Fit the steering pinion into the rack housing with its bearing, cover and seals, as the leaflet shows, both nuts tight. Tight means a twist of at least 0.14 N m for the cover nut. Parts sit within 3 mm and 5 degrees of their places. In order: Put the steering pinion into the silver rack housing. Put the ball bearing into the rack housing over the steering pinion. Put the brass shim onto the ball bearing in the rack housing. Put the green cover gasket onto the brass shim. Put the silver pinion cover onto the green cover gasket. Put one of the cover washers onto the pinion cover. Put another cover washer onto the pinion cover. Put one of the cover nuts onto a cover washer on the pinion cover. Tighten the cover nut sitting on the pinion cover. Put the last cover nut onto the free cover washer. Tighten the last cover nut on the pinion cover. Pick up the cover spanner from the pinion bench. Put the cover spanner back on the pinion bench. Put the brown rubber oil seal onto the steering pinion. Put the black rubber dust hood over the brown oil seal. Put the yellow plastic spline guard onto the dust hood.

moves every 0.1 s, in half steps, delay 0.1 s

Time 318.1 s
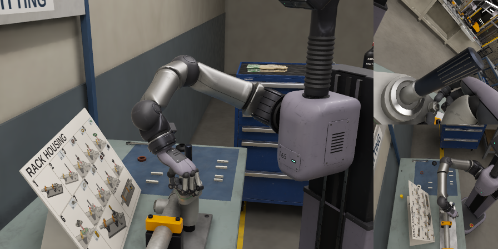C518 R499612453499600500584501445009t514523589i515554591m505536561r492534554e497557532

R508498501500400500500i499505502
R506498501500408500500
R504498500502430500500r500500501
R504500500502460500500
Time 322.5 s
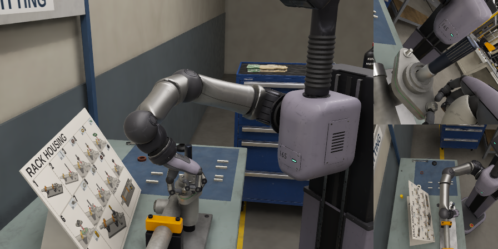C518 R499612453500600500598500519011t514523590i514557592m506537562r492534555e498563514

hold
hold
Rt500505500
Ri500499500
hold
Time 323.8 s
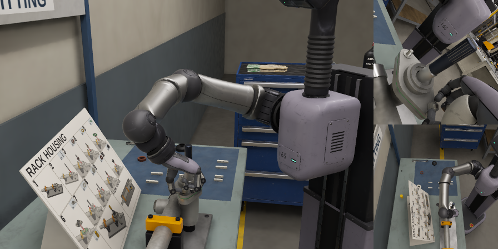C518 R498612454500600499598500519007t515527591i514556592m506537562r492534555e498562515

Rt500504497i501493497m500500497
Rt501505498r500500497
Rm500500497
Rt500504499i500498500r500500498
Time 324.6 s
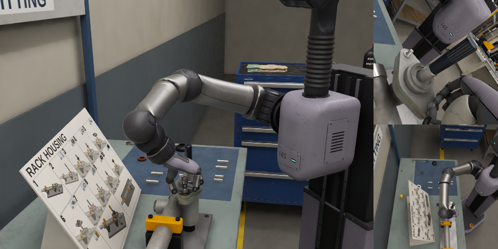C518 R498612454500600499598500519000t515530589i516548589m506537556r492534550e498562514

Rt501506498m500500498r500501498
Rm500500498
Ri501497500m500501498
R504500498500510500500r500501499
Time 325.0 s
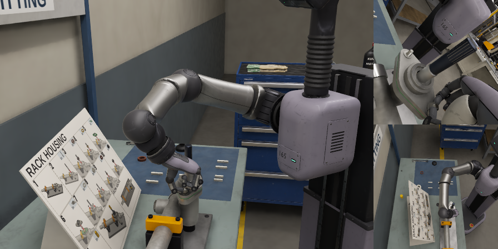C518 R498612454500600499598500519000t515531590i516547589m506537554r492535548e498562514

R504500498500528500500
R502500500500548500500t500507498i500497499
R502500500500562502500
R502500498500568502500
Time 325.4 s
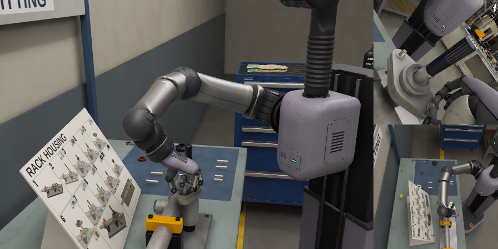C518 R498612454500600499600500499000t514531590i516547590m506538553r492536547e498562518

R502500496500570500500
R502502496500568500500t502507497
R502502496500562500500i501496498
R504502498500546500500
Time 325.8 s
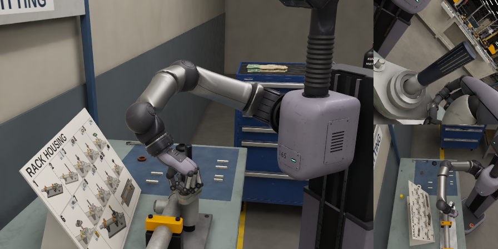C518 R499612453499600500591501458000t514531590i516547590m506538553r492536547e497559528

R504502496500526500500
hold
hold
Rt501500500i499502502m499498510r500498508
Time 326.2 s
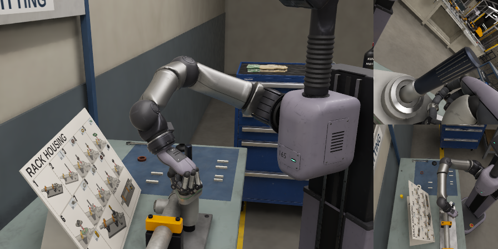C518 R499612453499600500582501443000t514530590i516547590m506538553r492536547e497556533

Rt501502499i499500501m499498509
Rt501505498i500497499m500500505r500499504
R502502498t501508497i501494497m500500498r500500498
hold
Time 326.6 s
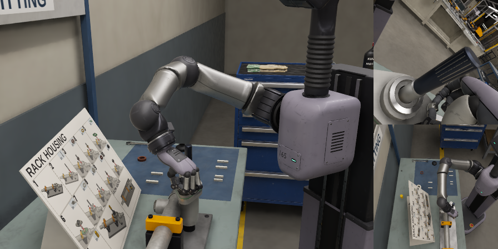C518 R499612453499600500582501443000t515529590i516547590m505537561r492534554e497557533

Rm500500497
Ri500497499m500500497r500500498
Rr500500498
Rm500500497r500500498
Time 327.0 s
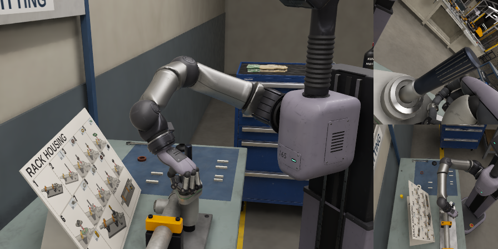C518 R499612453499600500583501444000t514530590i516546590m506537557r492534550e497557533

Rr500501498
R502502498500502500500m500500498
R502500498500518500500m500500498
R500500498500536500500r500501499
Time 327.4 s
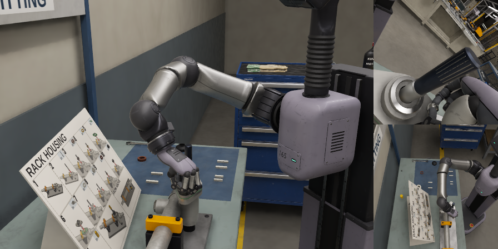C518 R499612453499600500582500443000t514530590i516546590m506537555r492535548e497557533

R500500500500548500500m500501498
R502500500500552500500e511482537
R502500500500538500500i501496498r499501499
Rt501505498
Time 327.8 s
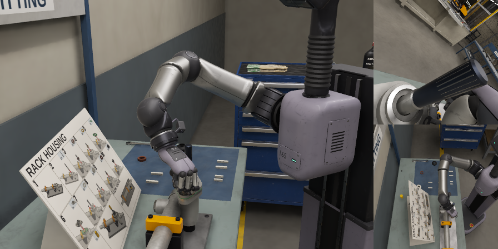C518 R499612453499600500562500422000t514531590i516547590m506538553r492535547e499553538

Rt501502500i500499500m500499501r500500501
Rt500499500i499501500
R502500498t500498500i499503500m500500502r501499502
Rt500494500i499506500m500500502r500499502
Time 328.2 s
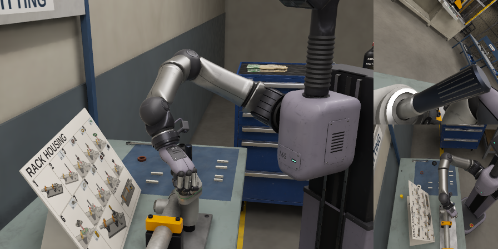C518 R499612453500600500558500419001t514529590i515549591m506537553r492536548e499553540

Rt500492500i499509500m500500505r500499504
Ri499508501m499500505r500499505
Rm499500505r500499505
R502498498500498502500m500499504
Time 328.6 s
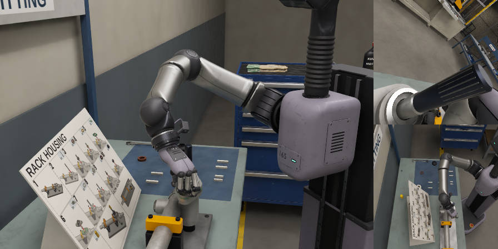C518 R499612453500600500559500419013t514522590i514558591m505537559r492534553e499553540

R502498498500476502500m500499503r500500502
R502498498500448500500
R502500498500422500500
R502500496500406500500
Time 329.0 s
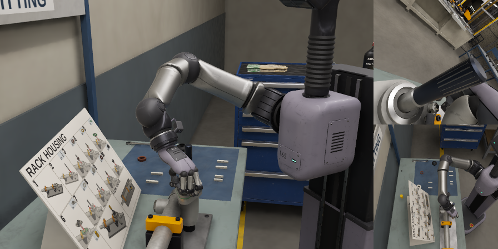C518 R499612453499600500574501432014t514521590i514559592m505536562r492534555e498555538

R504500496500400500500
R506500499502398500500
R506500501502404500500
R506498501500416500500
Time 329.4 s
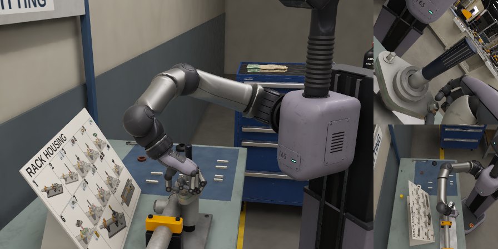C518 R498612454499600499599501488014t514521590i514559592m505536562r492534555e497560524

R504498500500444500500
hold
hold
hold
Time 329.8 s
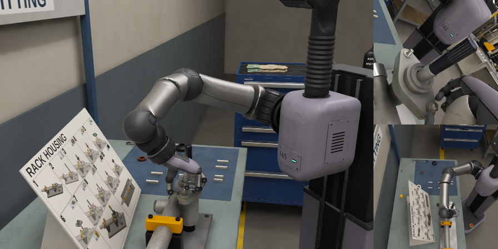C518 R499612454500600499598500520014t514521590i514559592m505536562r492534555e499562514

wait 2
Rt500503500i500497500
Rt501504500i501495500
Rt501504500
Ri501495500
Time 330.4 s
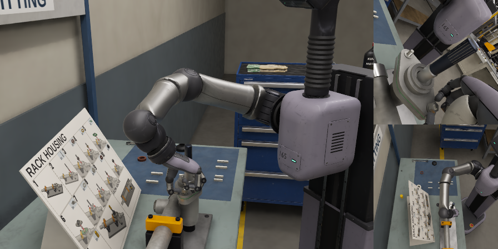C518 R499612454500600499598501520011t514523590i514557592m505536562r492534555e499562514

Rt500502500i500495500
Ri500495500
Rt500502500i500495500
Rt500503500i501495500
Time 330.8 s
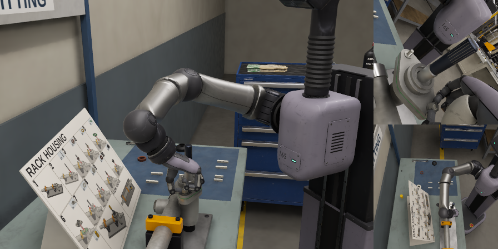C518 R499612454500600499598501520005t515526590i515551592m505536562r492534555e499562514

Rt500501500i500497500
Rt500502499i500497498
Rt501505498i501494497m500500498r500500498
Rt501507497i502493496m500500497
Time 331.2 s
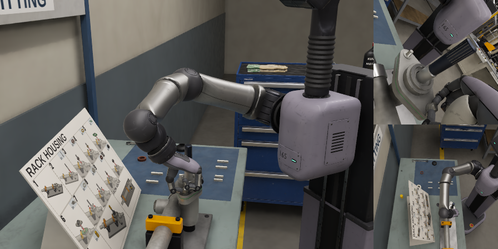C518 R499612454500600499598501520003t515526590i515548592m505537562r492534555e499562514

R500502500500502500500i501494497r500500497
R500500500500524500500m500500497
R500500500500552500500i500495498m500500497r500500498e490498541
R498498500500578500500t500505499r500500498
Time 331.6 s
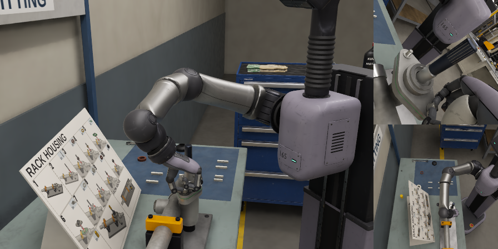C518 R499612454500600499599501516000t515529589i516545591m505537559r492534552e498562515

R496500500500594500500m500500497r500500498
R496500500500602500500i501494497r500500498
R496500498500604500500t501506498m500500498r500500498
R496500500500596500500m500500498r500501498
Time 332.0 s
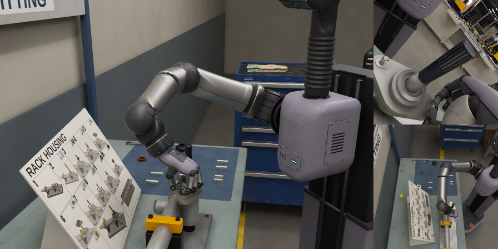C518 R499611453499600500593501463000t514530590i516546591m506537556r492534550e497559528

R498500500498584498500m500500498e512470563
R498500502498556498500r500501499
R500500502498528500500t501504498i501495497
R500500500500510500500t500501499i500499499m500500501r500500501
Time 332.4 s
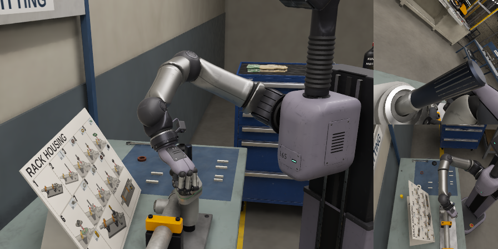C518 R499611453499600500562500421000t514530590i516546592m506537554r492535548e499553539

Rt500499500i500502500r500499501
Rt500498500i499504500
Rt500496501i499505500m500500501
Rt500492502i499508500m500499503r500500502
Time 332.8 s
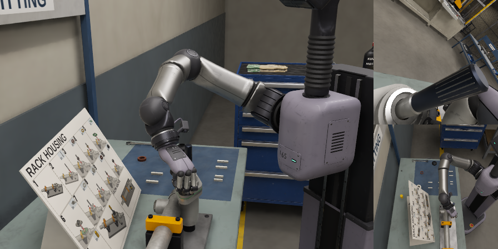C518 R498611453499600500558500419001t514529590i515548592m506537555r492534549e499553540

Rt500492501i499509500m500499505r500500504
Rm499500505r500499505
Rm499500504
Rr500500503
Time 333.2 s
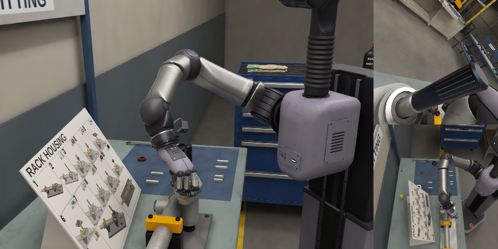C518 R498612453499600500558500419013t514521591i514558592m506536559r492534553e499553540

R502500498500496500500m500500502
R504500498500476500500
R504500498500448500500
R504500498500422502500
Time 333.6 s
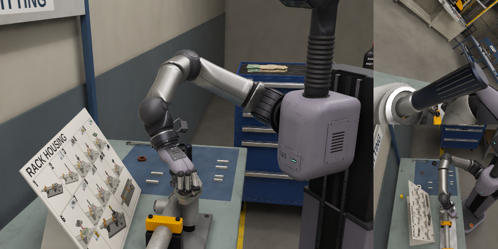C518 R498612453499600500562500422015t514520591i514559592m505536562r492534555e499553539

R504500498500406500500
R506500499500400500500
R506500499500398500500
R506500499500404500500
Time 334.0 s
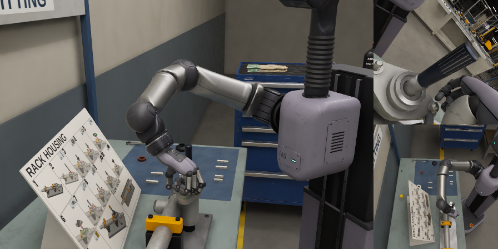C518 R498612454499600499594500465015t514520591i514559592m505536562r492534555e497559528

R506498499502416500500
R504498498502444500500
hold
hold
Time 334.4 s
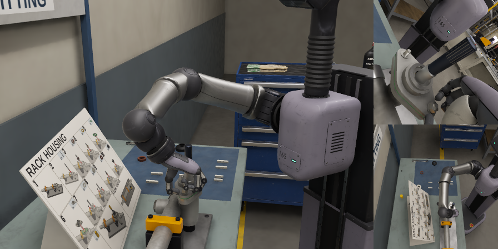C518 R499612454500600499599500517015t514520591i514559592m505536562r492534555e498562515

hold
Rt500504500i500497500
Rt501505500i501495500
Ri501495500
